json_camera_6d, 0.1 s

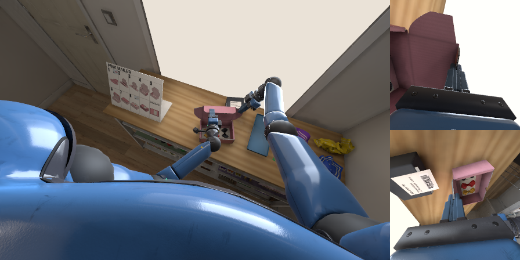R 277 -117 865, -47 47 74, -6 82 -56, 2. L 97 -106 816, 5 -77 63, 1 -63 -77, 2. Camera 874, 0 -47 -88
{"right": {"position": [0.277, -0.117, 0.865], "rotation": [0.879, 0.308, 0.363, -0.057, 0.825, -0.563], "gripper": 0.002}, "left": {"position": [0.097, -0.106, 0.816], "rotation": [-0.999, -0.047, 0.024, 0.011, -0.634, -0.773], "gripper": 0.002}}

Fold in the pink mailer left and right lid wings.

{"right": {"position": [0.277, -0.117, 0.865], "rotation": [0.881, 0.304, 0.363, -0.051, 0.823, -0.566], "gripper": 0.000}, "left": {"position": [0.096, -0.111, 0.813], "rotation": [-0.999, -0.033, 0.012, 0.015, -0.718, -0.696], "gripper": 0.017}}
